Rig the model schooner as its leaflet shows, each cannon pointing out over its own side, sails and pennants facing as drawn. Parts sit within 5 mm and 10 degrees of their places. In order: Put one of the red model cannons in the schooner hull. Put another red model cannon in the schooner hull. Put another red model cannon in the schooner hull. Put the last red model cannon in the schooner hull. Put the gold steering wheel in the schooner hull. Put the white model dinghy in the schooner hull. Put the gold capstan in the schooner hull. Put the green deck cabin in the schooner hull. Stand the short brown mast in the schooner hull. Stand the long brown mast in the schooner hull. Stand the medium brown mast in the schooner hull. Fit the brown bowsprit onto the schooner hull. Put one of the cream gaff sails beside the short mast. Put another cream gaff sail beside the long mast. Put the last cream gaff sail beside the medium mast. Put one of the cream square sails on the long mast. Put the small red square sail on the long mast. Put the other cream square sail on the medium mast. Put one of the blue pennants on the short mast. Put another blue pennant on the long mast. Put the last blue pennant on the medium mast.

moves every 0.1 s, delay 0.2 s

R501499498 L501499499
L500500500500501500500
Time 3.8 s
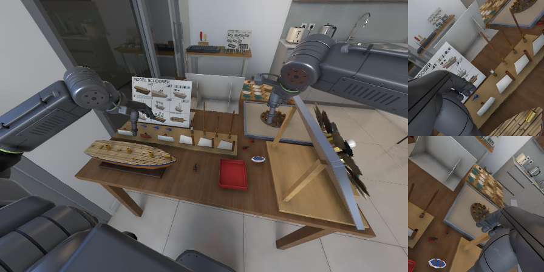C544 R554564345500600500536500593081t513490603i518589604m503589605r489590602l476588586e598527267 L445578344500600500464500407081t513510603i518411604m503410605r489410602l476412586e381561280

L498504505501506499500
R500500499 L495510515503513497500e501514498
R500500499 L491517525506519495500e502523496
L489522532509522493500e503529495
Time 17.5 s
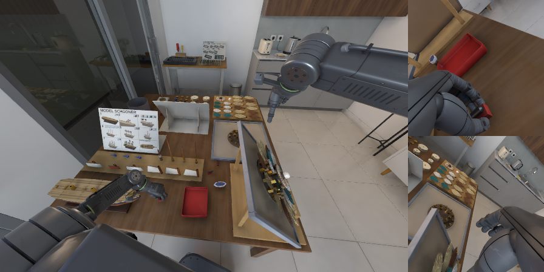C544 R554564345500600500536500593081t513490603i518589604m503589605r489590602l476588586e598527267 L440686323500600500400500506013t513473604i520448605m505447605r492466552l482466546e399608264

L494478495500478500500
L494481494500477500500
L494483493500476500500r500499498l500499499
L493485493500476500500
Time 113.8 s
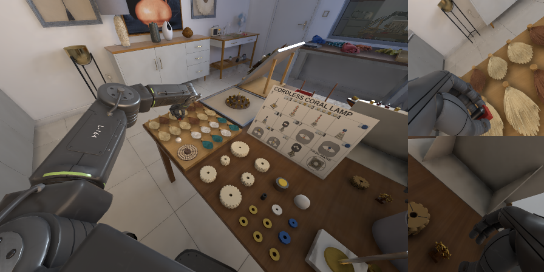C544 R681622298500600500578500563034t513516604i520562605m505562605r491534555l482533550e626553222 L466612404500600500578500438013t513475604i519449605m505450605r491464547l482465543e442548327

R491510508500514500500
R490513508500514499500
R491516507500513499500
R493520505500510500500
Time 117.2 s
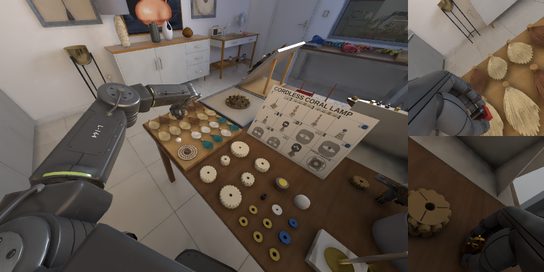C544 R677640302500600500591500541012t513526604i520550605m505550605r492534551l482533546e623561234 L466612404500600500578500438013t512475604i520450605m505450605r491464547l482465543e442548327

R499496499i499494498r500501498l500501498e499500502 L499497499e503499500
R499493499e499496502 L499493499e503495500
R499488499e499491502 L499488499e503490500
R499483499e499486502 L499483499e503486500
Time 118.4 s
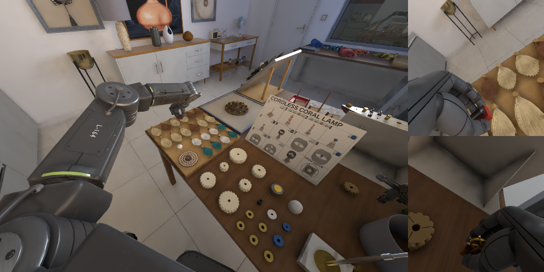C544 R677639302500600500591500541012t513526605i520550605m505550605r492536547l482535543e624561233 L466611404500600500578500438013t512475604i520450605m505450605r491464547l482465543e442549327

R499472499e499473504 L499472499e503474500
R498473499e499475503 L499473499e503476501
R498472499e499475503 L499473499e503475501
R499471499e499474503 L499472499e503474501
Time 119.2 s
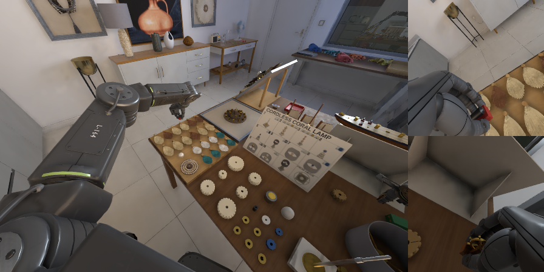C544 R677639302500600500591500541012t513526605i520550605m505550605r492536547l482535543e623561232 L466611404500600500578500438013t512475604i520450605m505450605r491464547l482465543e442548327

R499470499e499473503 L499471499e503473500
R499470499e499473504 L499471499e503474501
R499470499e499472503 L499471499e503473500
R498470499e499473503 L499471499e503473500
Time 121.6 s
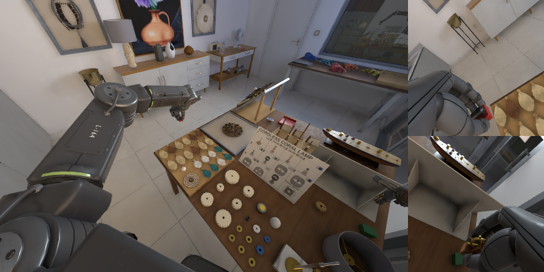C544 R672639301501600500591499542011t513526604i520550605m506550605r492536547l482535543e624560230 L466614403500600501574501433013t513475604i520449606m505449605r491464547l482465543e440548327

R435484486501493500500 L496523488502523500500
R434489488501493500500e502494477 L492528487501523500500
R433494489501493500500 L489531484501524500500e468516491
R433499490501492500500 L485534480501524500500
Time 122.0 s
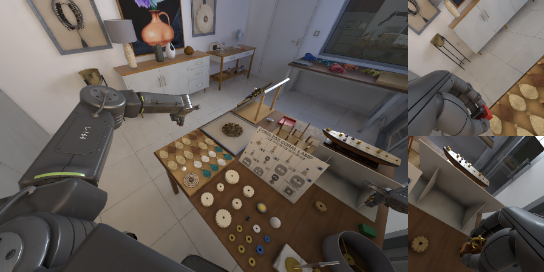C544 R656634297502600501588498547011t513526604i520550606m506550605r492536547l482535543e626556217 L466620400499600503558503418013t513475604i520449606m505449605r491464547l482465543e432549326

R432504490501492500500 L481535474502524500500
R431507490501491500500 L479538465502523500500
R432511489501490499500 L478539457501523500500e458519477
R433514489501489499500 L479537450501521500500
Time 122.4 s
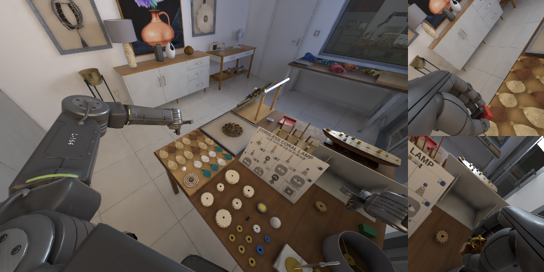C544 R631633294503600503583496556011t513526604i520550606m506550605r492536547l482535543e626556212 L461633393500600505529505404013t513475604i520449606m505449605r491464547l482465543e421554322

R434517489502488499500 L479534446501520500500
R435520488502487499500 L482530441501518499500
R439522485502485499500 L486525436501516499500
R448521483503484498500 L491520432501515499500
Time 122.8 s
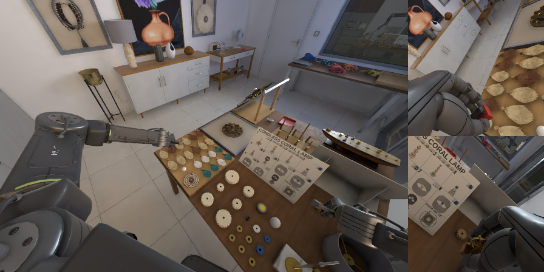C544 R608639291504600506575493566011t513526604i520550606m506550605r492536547l482535543e626559216 L454646377500600506504506400013t513475604i520449606m505449605r491464547l482465543e407560314

R458518481503484498500 L494515431500514500500
R470513480503484498500e499516492 L498510430500513500500
R480508477503483498500e500512477 L501506430500511500500
R491500473503482498500e500504461 L505503430500511500500
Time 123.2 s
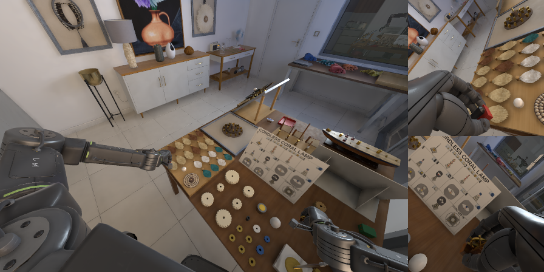C544 R593645286506599509563489577011t513526604i520550606m506550605r492536547l482535543e625565222 L451653357502600507488508401013t513475604i520449606m505449605r491464547l482465543e395564302

R498493470503482498500e501493449 L508500430500510500500
R502489472503484498500 L511498432500510500500
R503489476502488498500 L511496437500509500500
R502492485501493499500 L510496448500508500500
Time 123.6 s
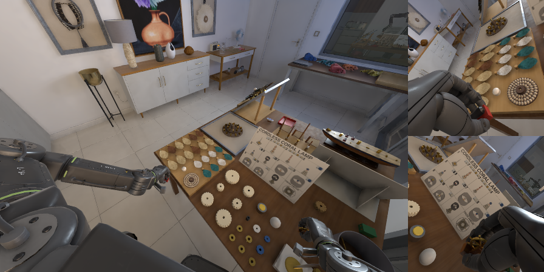C544 R588646278506599513546485588011t513526604i520550606m506550605r492536547l482535543e625567211 L452654334502600508475508403013t513475604i520449606m505449605r491464547l482465543e388564294

R501496493501496500500 L508498461500506500500
L505499477
hold
hold
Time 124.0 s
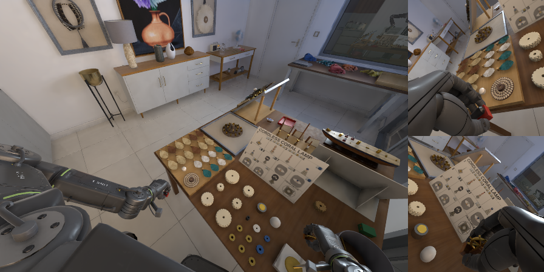C544 R588643273506598516535483592011t513526604i520550606m506550605r492536547l482535543e625564201 L456653314503600508465509407013t513475604i520449606m505449605r491464547l482465543e386565291

hold
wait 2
R499499499
B499501500
B495506495
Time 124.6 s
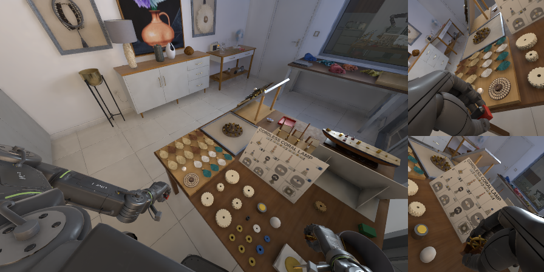C544 R589643273506598517535482592011t513526604i520550606m506550605r492536547l482535543e625564200 L456653312503600508465508407013t513475604i520449606m505449605r491464547l482465543e386565291

B488515487
B479525478
R494497497500500499500 B471534471
B465541465
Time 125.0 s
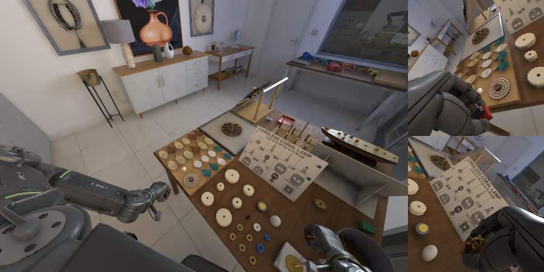C544 R588643272505599516535483592011t513526604i520550606m506550605r492536547l482535543e622563199 L455653312502600508465508407013t513475604i520449606m505449605r491464547l482465543e384565290

B462546461
B462547460
B464545462
L502500502500501500500 B467541465
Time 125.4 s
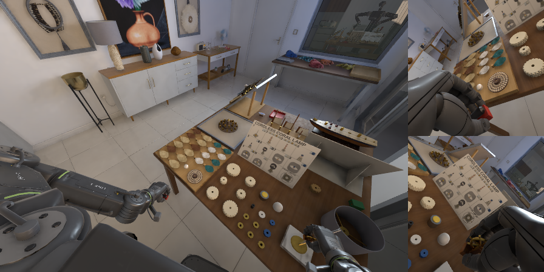C544 R588643273506598516535482592011t513526604i520550606m506550605r492536547l482535543e625564200 L456653312503600508465509407013t513475604i520449606m505449605r491464547l482465543e386565291

B472534471
L502500500 B479525478
B487514487
B496505495
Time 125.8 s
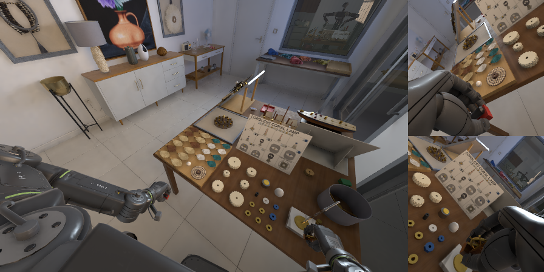C544 R589642273507598516535482592011t513526604i520550606m506550605r492536547l482535543e626564200 L457653313503600508464509407013t513475604i520449606m505449605r491464547l482465543e387565291

B501504499
B502508499
B502513498
B502519497
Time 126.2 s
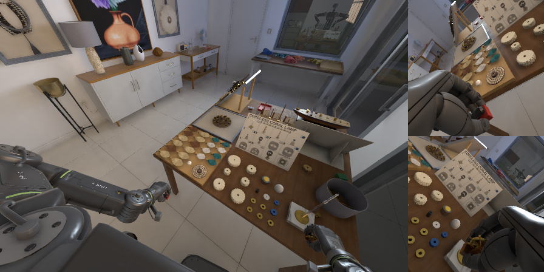C544 R589643273506598517535482592011t513526604i520550606m506550605r492536547l482535543e625564201 L457653313503600508464509407013t513475604i520449606m505449605r491464547l482465543e387566292

B503525496
B503529495
B504533494
B505538492
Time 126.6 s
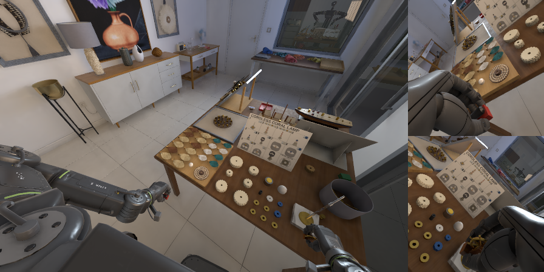C544 R588643273506598516535482592011t513526604i520550606m506550605r492536547l482535543e624564201 L456653313503600508464509407013t513475604i520449606m505449605r491464547l482465543e385565291

B506542492
B506546491
B506550491
B507554490
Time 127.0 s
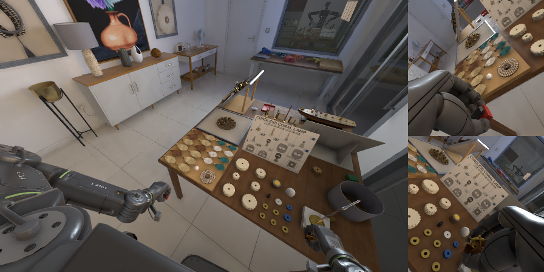C544 R588643273506598516535483592011t513526604i520550606m506550605r492536547l482535543e624564200 L456653313503600508464509407013t513475604i520449606m505449605r491464547l482465543e385565291

B507556489
B508559489
B508561489
B508563488
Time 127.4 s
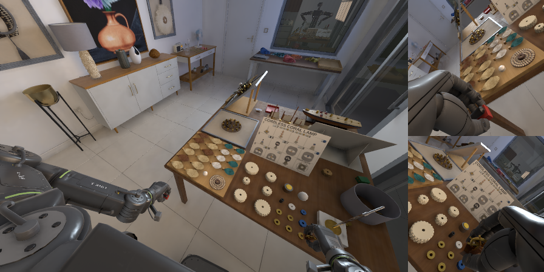C544 R588643273506598516535483592011t513526604i520550606m506550605r492536547l482535543e625564200 L456653313503600508464509407013t513475604i520449606m505449605r491464547l482465543e386565291

B509565487
Rt503517494i499492497m499492497 B509567487
Lt501484495i499509497 B509568488
B509568488
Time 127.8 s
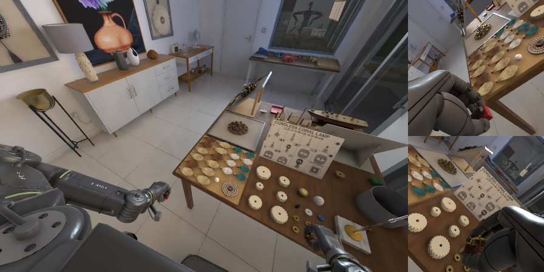C544 R588643273506598516535483592011t513526604i520550606m506550605r492536547l482535543e624564200 L456653313503600508464509407013t513475604i520449606m505449605r491464547l482465543e386565291

B509568487
B509568487
B509567487
R500500499 B509566488
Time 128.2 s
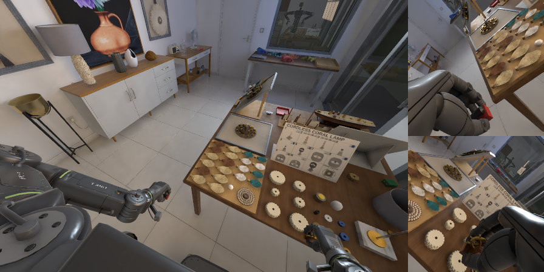C544 R589643273506598516535483592011t514526604i520550606m506550606r492536547l482535543e625564200 L456653312503600508464509407013t512475604i520449606m505449605r491464547l482465543e386565291

B508564488
B508563488
B508561488
B508558489
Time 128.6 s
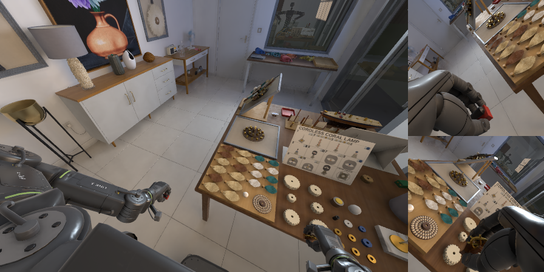C544 R589643273506598516535483592011t514527604i520550606m506550606r492536547l482535543e625564200 L456653312503600508464509407013t512475604i520449605m505449605r491464547l482465543e386565291

B507555490
B507552491
B506548491
B506544491
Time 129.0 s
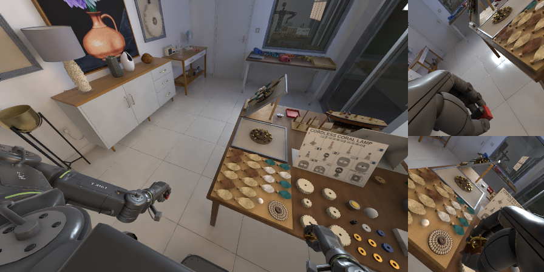C544 R589643273506598516535483592011t514526604i520550606m506550606r492536547l482535543e625564200 L457653312503600508464509407013t512475604i520449605m505449605r491464547l482465543e387565291

B505540492
B504536493
B504532494
Rt501517494m499492496 B504527495
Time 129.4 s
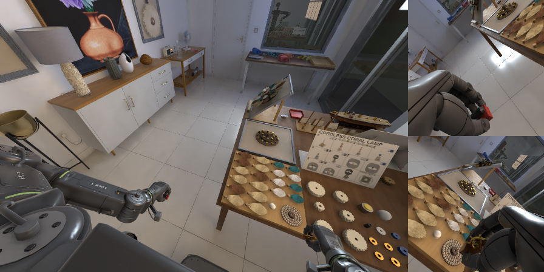C544 R589643273506598516535483592011t514526604i520550606m506550606r492536547l482535543e625564200 L457653312503600508464509407013t512475604i520449605m505449605r491464547l482465543e387565290

B503522496
B502517497
Lt503484495 B501512498
B501507499
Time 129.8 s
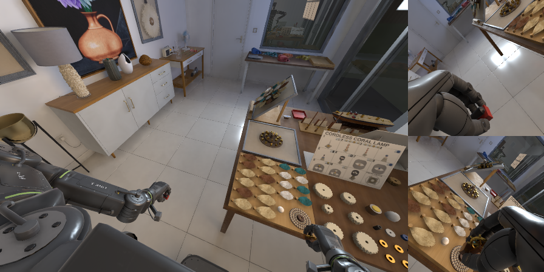C544 R589643273507598516535483592011t514526604i520550606m505550605r492536547l482535543e626564200 L457653312503600508464509407013t512475604i520449605m505449605r491464547l482465543e387565290

B500503499
B500504495
B500508489
B500514482
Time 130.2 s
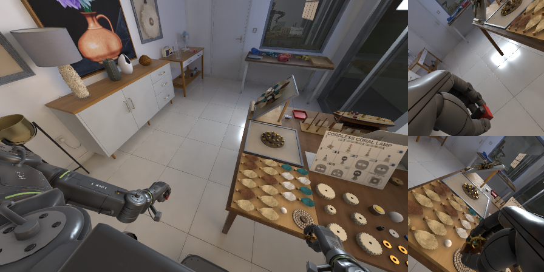C544 R589643273506598516535483592011t514526604i520550606m505550605r492536547l482535543e625564200 L457653312503600508464509407013t513475604i520449606m505449605r491464547l482465543e387565291

B499520476
B499526470
B500531464
B500535458
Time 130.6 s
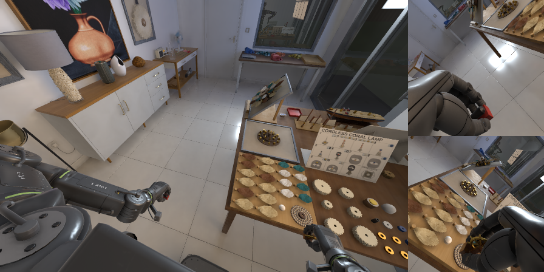C544 R588643273506598516535483592011t514526604i520550606m505550605r492536547l482535543e622564199 L456653313503600508464509407013t513475604i520449606m505449605r491464547l482465543e384565293

B500540453
Rt500517494 B500544447
B501548442
B501552438
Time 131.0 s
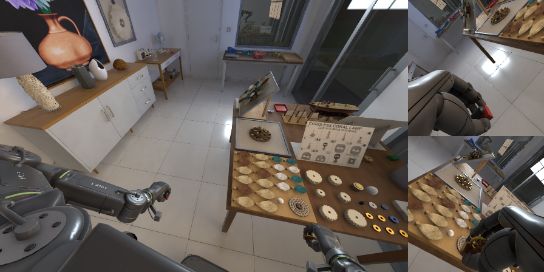C544 R588643273506598516535483592011t514526604i520550606m505550605r492536547l482535543e624564200 L456653313503600508464509407013t513475604i520449606m505449605r491464547l482465543e386565291

B501555434
Lt501484495m500507498 B501558431
B501561428
B502563425
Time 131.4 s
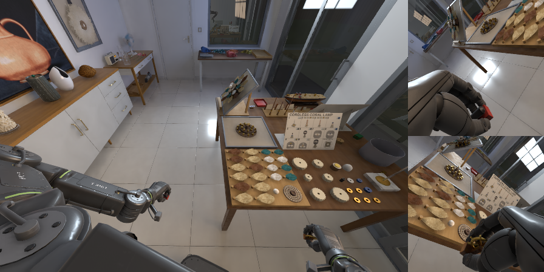C544 R588643273506598516535482592011t512527604i520550605m505550605r492536547l482535543e625564201 L456653313503600508464509407013t513475604i520449606m505449605r491464547l482465543e386565291

B502565422
B502566421
B502567420
B503568419
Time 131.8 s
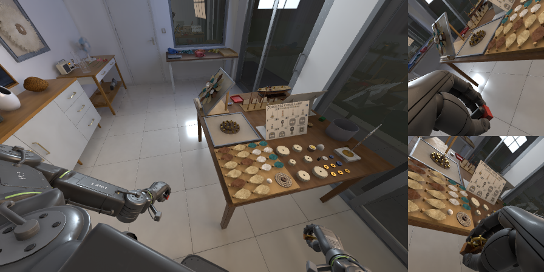C544 R588643273506598516535482592011t512527604i520550605m505550605r492536547l482535543e621564198 L456653313503600508464509407013t513475604i520449606m506449606r491464547l482465543e385565296

B503568419
B502567420
B502566421
B502565422
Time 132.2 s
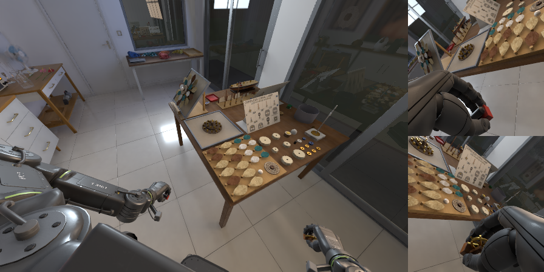C544 R589643273506598516535482592011t512527604i520550605m505550605r492536547l482535543e625564201 L456653313503600508464509407013t513475604i520449606m506449606r491464547l482465543e386565291

B502563424
Lm499508496 B501561427
B501559430
B501556433
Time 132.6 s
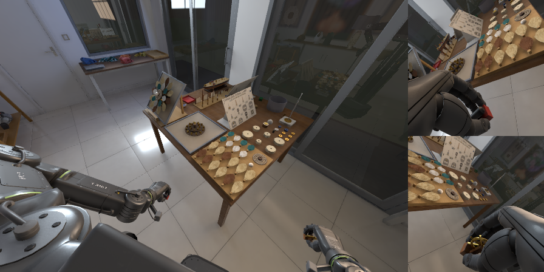C544 R589643273506598516535482592011t512527604i520550605m505550605r492536547l482535543e625564200 L456653313503600508464509407013t513475604i520449606m506449606r491464547l482465543e387565291

B501553437
B501549442
B501545447
B500540451
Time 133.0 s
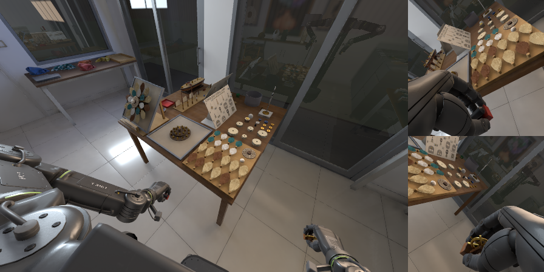C544 R589643273506598516535482592011t512527604i520550605m505550605r492536547l482535543e625564200 L457653313503600508464509407013t513475604i520449605m506449606r491464547l482465543e387565291

B500536457
B500531463
Rt502516494 B500526469
B499521474
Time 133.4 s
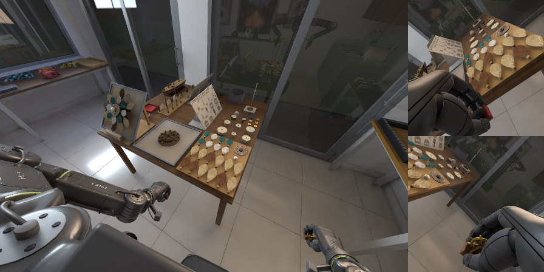C544 R589643273506598516535483592011t512527604i520550605m505550605r492536547l482535543e625564200 L457653312503600508464509407013t513475604i520449606m506449606r491464547l482465543e387565291

B499516481
B500510488
B500505494
B500502498
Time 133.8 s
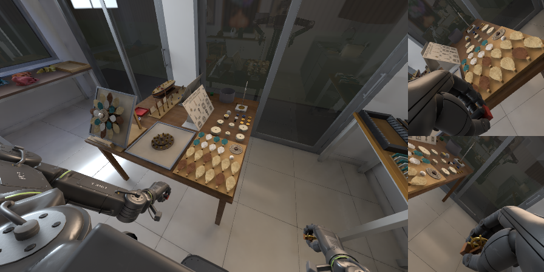C544 R589643273506598516535483592011t513526604i520550605m505550605r492536547l482535543e625564200 L457653312503600508464509407013t513475604i520449605m506449606r491464547l482465543e387565290

B500503500
B500507501
B500510500
B500513500
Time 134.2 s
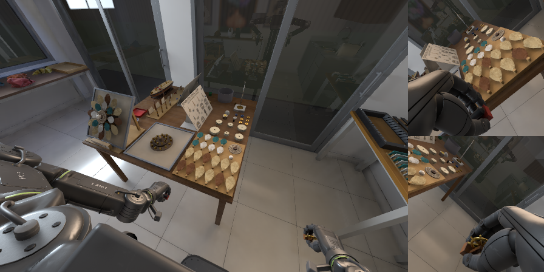C544 R588643273506598516535483592011t513526604i520550605m505550605r492536547l482535543e624564200 L456653313503600508464509407013t513475604i520449606m506449606r491464547l482465543e386565291

B500517500
B499520500
B499522500
B500525500
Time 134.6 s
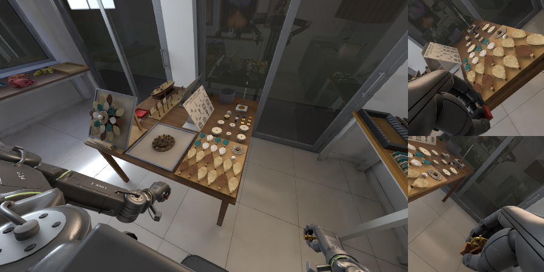C544 R588643273506598516535483592011t513526604i520550605m505550605r492536547l482535543e624564200 L456653313503600508464509407013t513475604i520449605m506449606r491464547l482465543e386565291

B500529500
B499532500
B499534501
B500537501
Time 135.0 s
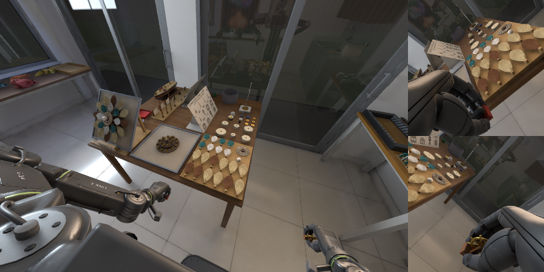C544 R588643273506598516535483592011t513526604i520550605m505550605r492536547l482535543e624564200 L456653313503600508464509407013t513475604i520449605m506449606r491464547l482465543e385565291

B500540500
B499542500
B499545500
B499547500
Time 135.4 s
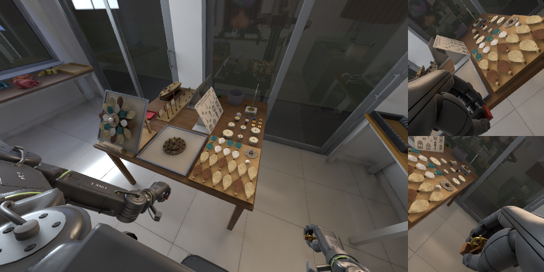C544 R588643273506598516535483592011t513526604i520550605m505550605r492536547l482535543e624564200 L456653313503600508464509407013t513475604i520449606m506449606r491464547l482465543e386565291

B499550500
B499552501
B500554500
B500556500
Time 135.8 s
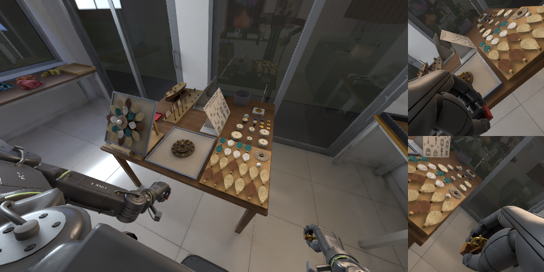C544 R588643273506598516535483592011t513526604i520550605m505550605r492536547l482535543e624564200 L456653312503600508464509407013t513475604i520449606m506449606r491464547l482465543e386565291

B499558500
B499559500
B499561500
B499563501
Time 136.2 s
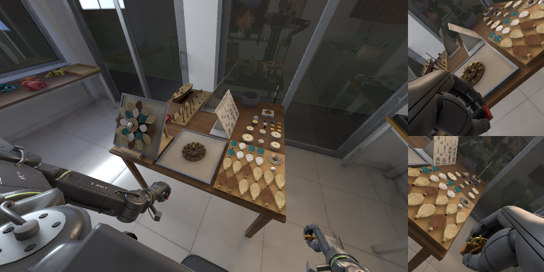C544 R588643273506598516535483592011t513526604i520550605m505550605r492536547l482535543e624564200 L456653312503600508464508407013t513475604i520449605m506449606r491464547l482465543e386565291

B499565501
B499566500
B499566500
B499567500
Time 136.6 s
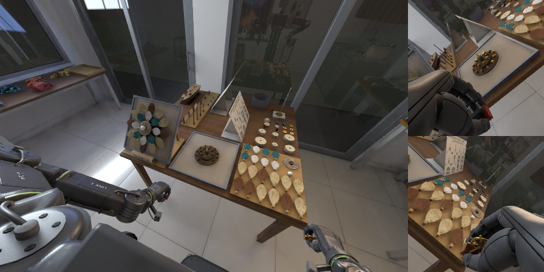C544 R588643273506598516535483592011t513526604i520550605m505550605r492536547l482535543e621564202 L456653313503600508464509407013t513475604i520449605m506449606r491464547l482465543e382565292

B499568500
B499569501
B499570501
B499570500
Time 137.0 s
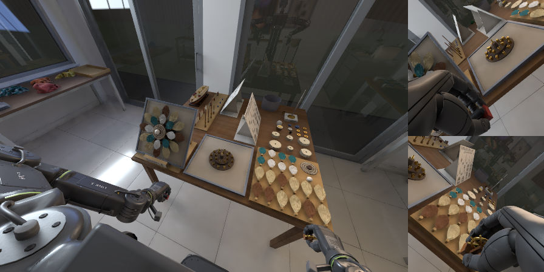C544 R588643273506598516535483592011t513526604i520550605m505550605r492536547l482535543e625564200 L456653312503600508464509407013t513475604i520449606m506449606r491464547l482465543e386565291

B499570500
B499570500
B499570500
Rt503516495i498491497 Lt503484495 B499570501
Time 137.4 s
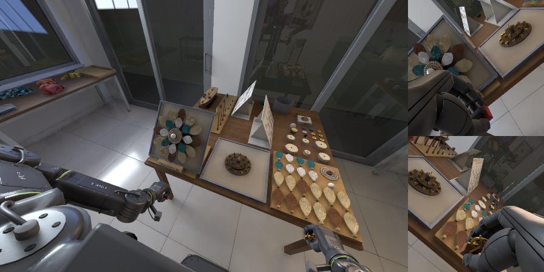C544 R589643273506598516535483592011t513526604i520550605m505550605r492536547l482535543e625564200 L456653312503600508464509407013t513475604i520449605m506449606r491464547l482465543e386565291

B498570501
B498570500
B499569500
B499568500
